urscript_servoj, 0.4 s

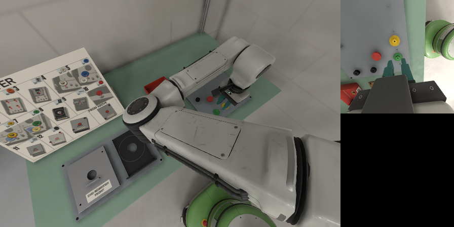R joints -32 61 98 122 -62 -99 0, 588 -190 69, 0 0 -100, -100 1 0, 24. Torso joints 511. Base. Head -34 64. Camera 493 160 543, 36 -25 -90, -57 -82 0
servoj([-0.5498, 1.0709, 1.7175, 2.1363, -1.0752, -1.7214, -0.0039])
rq_move(191)
set_torso([0.511])
set_base([0.000, 0.000, 0.0000])
set_head([-0.6019, 1.1190])

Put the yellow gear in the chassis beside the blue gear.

servoj([-0.3888, 1.0415, 1.6843, 2.0304, -1.0475, -1.7056, -0.0531])
